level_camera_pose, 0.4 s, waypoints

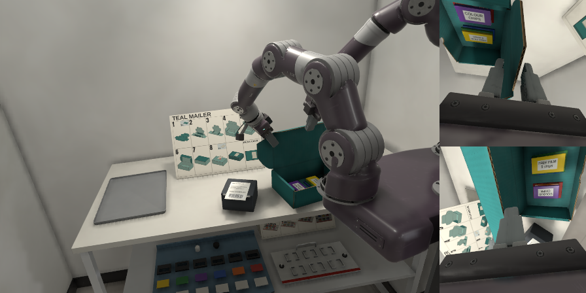R 300 390 985, -14 91 39, 32 41 -85, 0. L 167 453 1026, 51 82 27, -35 -10 93, 30. Base. Camera 659, -4 41 91, 100 9 0
R575598496486591539532541415000 L542613506551582527465490593030 B500500500

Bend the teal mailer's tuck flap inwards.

R594591513476594525532531411017 L535614504545585527465490593033
